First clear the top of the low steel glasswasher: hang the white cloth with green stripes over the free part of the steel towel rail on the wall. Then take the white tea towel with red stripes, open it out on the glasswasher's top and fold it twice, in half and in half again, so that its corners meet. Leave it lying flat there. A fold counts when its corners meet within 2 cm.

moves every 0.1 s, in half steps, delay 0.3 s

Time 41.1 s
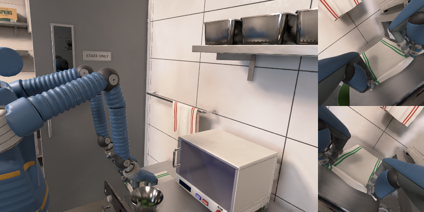C513 R485700531499600500583501555000t525565697i537580700m507581698r478580694e440527500 L456700578499600500411499455000t526438699i535417701m507421699r478419694e390531579

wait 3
R501486504502500498500 L501486504502500498500
R505470507503500495500 L504470509503498495500
R511444516506500491500 L512444518506496491500
R517424523508498488500 L517424523508496488500
R525402532509498484500e491446475 L522402530509496484500
R527388535511498482500e491438467 L525390534511494484500
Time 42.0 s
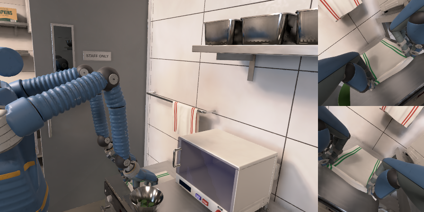C513 R487697532501600501583499555000t525565697i537580700m507581698r478580694e439524499 L457697579501600501411502454000t526438699i535417701m507421699r478419694e389528579

R532380536513498481500e484436469 L530382537511492482500
R532378536515498483500 L532380536513492481500
R534380538515498481500 L532380538513492481500
R532380538515498481500 L532378538512494479500
R532378538513498481500 L532380538512494479500e470450494
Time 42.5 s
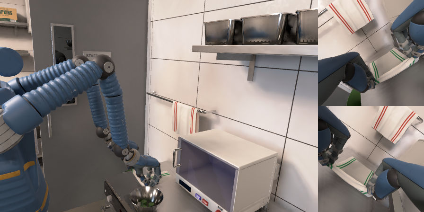C513 R494674539515598510581482556000t525565697i537580700m507581698r478580694e433509494 L464674586514599509415517451000t526438699i535417701m507421699r478419694e382513576

R532378538513498481500 L530380539512494479500e470454494
R531378541515498481500e492456461 L530380539513492481500e473456487
R528380539515498481500e500460457 L528380539513492481500
R524380540515498481500 L523380542513492481500
R515380546515496483500 L515382546513494481500
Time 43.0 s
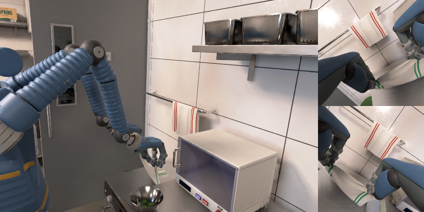C513 R503644550530593521576463554000t525565697i537580700m507581698r478580694e425495489 L473644597530593521422537449000t526438699i535417701m507421699r478419694e374499573

R504382552513496483500 L504382552513496481500
R497382558513496483500 L497382556513496483500
R491382559513496485500e473472485 L492382561513496485500
R489382559513496485500e486474472 L490382561513496485500
R491382559513496485500e485476474 L489384559511496485500
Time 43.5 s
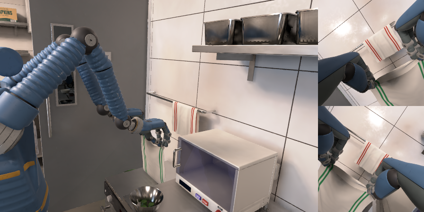C513 R507620560541586530569449551000t525565697i537580700m507581698r478580694e417485483 L477620606541586530430551450000t526438699i535417701m507421699r478419694e364487571

R489384559513496485500e475480489 L489384559511496485500
R487384560513496485500e474484493 L489384559513496485500
R487384560513496485500e496486478 L488384562513494485500
R489384559513496485500e502488479 L489384557513494485500
R491384557513496485500 L489382559513494485500
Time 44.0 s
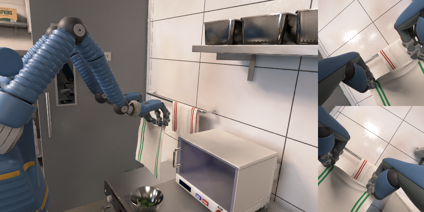C513 R506591575550577540561436547000t525565697i537580700m507581698r478580694e408477479 L476591622550577540439564454000t526438699i535417701m507421699r478419694e351477572

R491384557513494485500 L491382557513496485500
R489384557513494485500e511496484 L491384557513496485500
R489382557515496485500e517500484 L489386559513496485500
R491382557515496485500 L489384559513496483500
R491384557515494485500 L491384557513496483500
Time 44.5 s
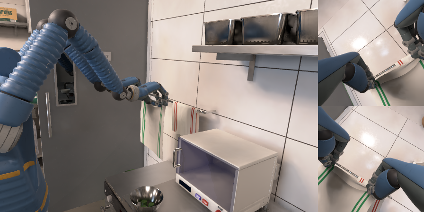C513 R504567588556568547553427543000t525565697i537580700m507581698r478580694e403473475 L475567635556568548447573458000t526438699i535417701m507421699r478419694e340470572

R489384557513494485500e513506504 L489382557513496483500
R489384555513496485500e526510499 L491384555513496485500
R493384555515496485500 L491382557513494485500
R493386555515496485500 L491384557513494485500
R493386556515494485500 L491382557513496483500
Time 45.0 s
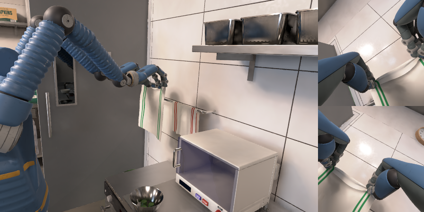C513 R503541603562557555543418537000t525565697i537580700m507581698r478580694e402471472 L473541650562556555457583464000t526438699i535417701m507420699r478419694e330466575

R489384557515494485500e522520520 L489382557513496483500e490506533
R489384557515494483500e540524517 L491386557513496483500e495508536
R494386554515496483500e539528523 L495386556513496483500
R503390555515496483500e532534536 L499390557515496485500
R514402560515496485500 L513400563515496483500
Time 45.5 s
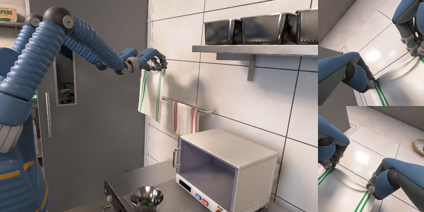C513 R501514617565544561533410530000t525565697i537580700m507581698r478580694e403472474 L471514664565544561467590470000t525438699i535417701m507420700r478419694e324465578

R528416568515496485500 L528414568515498483500
R549434574515498485500 L549436574513498485500
R567450578515498485500 L567448578513498485500
R572464573516498487500e592624584 L572462573514500487500
R567472562516498487500e591632578 L565468562513500485500
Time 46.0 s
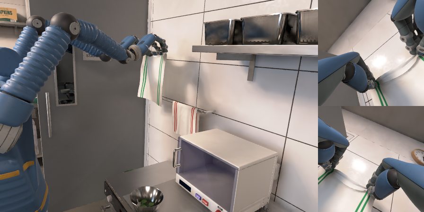C513 R504491633568531566522405522000t525565697i537580700m507581698r478580694e407480484 L474491679568530567478595479000t525438699i535417701m507420700r478419694e327469586

R551478539514500489500 L545478544
R531482520512498489500 L529482523508500490500
R509486504 L509484506
hold
hold
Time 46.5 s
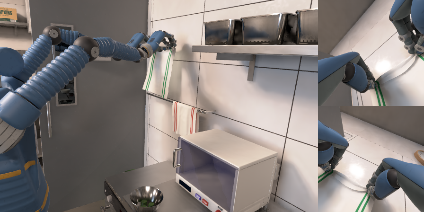C513 R520484649570521568515402515000t525565697i537580700m507581698r478580694e420499497 L489484696570521569485598486000t526438699i535416701m507420700r478419694e341480595

L501500496
hold
hold
L499496496502500498500
hold
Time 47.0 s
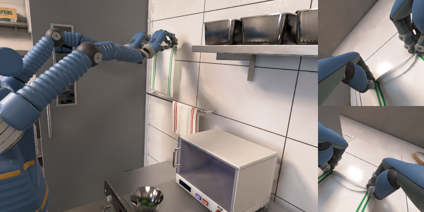C513 R520482650570518569512402513000t525565697i537580700m507581698r478580694e421502499 L490483697570518569487598488000t526438699i535417701m507420700r478419694e342481596

hold
hold
L499496494
hold
hold
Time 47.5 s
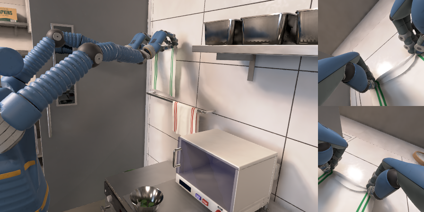C513 R520482650570517569512402512000t525565697i537580700m507581698r478580694e421502499 L490483697570517569488599488000t526438699i535417701m507420700r478419694e343481596

hold
hold
R498500492 L499498494
R498508492e512548520 L499508496e519534513
R498522492e512562520 L499520496e519546513
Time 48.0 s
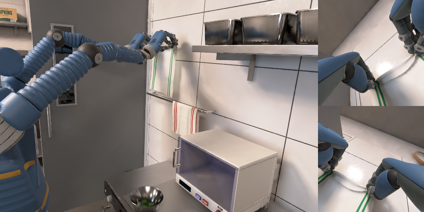C513 R520483650570517569512402512000t525565697i537580700m507581698r478580694e421502499 L490483697570517569488599488000t526438699i535417701m507420700r478419694e343481596

R499536494e510576520 L499534496e517560513
R499544494e510582520 L499544496500500500500e519566513
R499552494e512584520 L499552496e519570513
R496558493e512584518 L497558495e521572514
R496554493e512584520 L497552495e521572512
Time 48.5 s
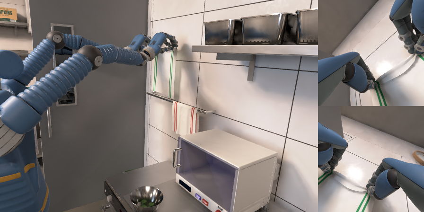C513 R520488650570518569512402513000t525565697i537580700m507581698r478580694e422508499 L490488697570517569488599488000t526438699i535417701m507420700r478419694e342487596

R498552492e512586520 L499550494e519572513
R499548494e510586520 L499546496e521572512
R499550494e510584520 L499548494e519570513
R499546494e510582518 L499544496e518568511
R499546494e512580518 L499546494e518568511
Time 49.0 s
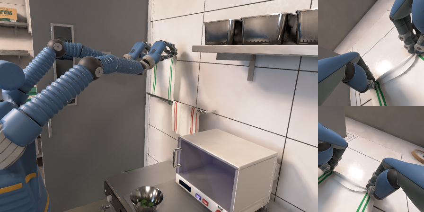C513 R520501650570517569512401512000t525565697i537580700m507581698r478580694e422520499 L490501697570517569488598488000t526438699i535417701m507420700r478419694e343499597

R498544492e512580518 L497542496e518568511
R498546492e510582518 L497546495e518568511
R496546493e510582518 L497544496e518570511
R497548495e510584518 L499546494e518570511
R499546494e510582518 L499546496e518570511
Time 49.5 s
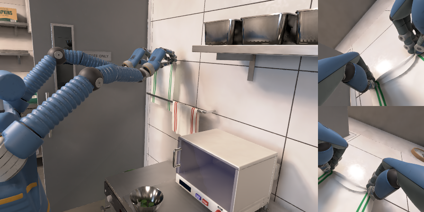C513 R520512650570517569512402512000t525565697i537580700m507581698r478580694e422532499 L490512697570517569488598488000t526438699i535416701m507420700r478419694e343511597

R499546494e510582518 L499544496e518568511
R499546494e510580518 L499546496e518568511
R497546495e511580516 L499544494e518568511
R498546492e511580516 L499546494e516568511
R498546492e509580516 L499544496e516568511
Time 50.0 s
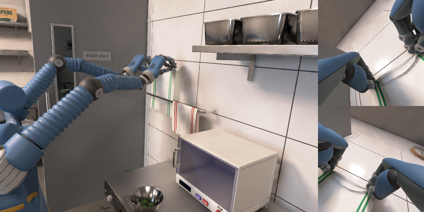C513 R520524650570517569512402512000t525565697i537580700m507581698r478580694e422543499 L490524697570517569488598488000t526438699i535417701m507420700r478419694e343522597

R499544494e510580518 L497544496e516568511
R497538495e508580519 L497536496e516566509
R497528495e508574519 L497526496e516558509
R499516494e509556516 L499514496e516544509
R498502492e509540516 L499502494
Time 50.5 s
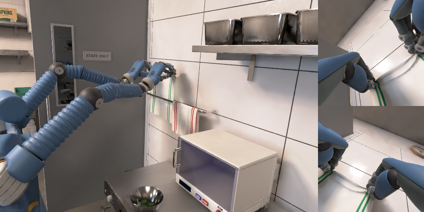C513 R520535650570517569512402512000t525565697i537580700m507581698r478580694e422555499 L490535697570518569488598488000t525438699i535417701m507420700r478419694e343534597

Re511528516
hold
hold
hold
hold
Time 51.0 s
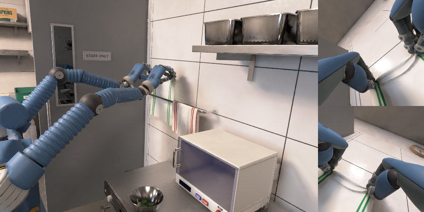C513 R520538650570517569512402512000t525565697i537580700m507581698r478580694e422558499 L490538697570517569488599488000t525438699i535417701m507420700r478419694e343537596

hold
R489498488 L488496490
R478500480500502500500 L478498482500502500500
R459500469500504500500 L459498469
R443502460500504500500 L445502460500504500500
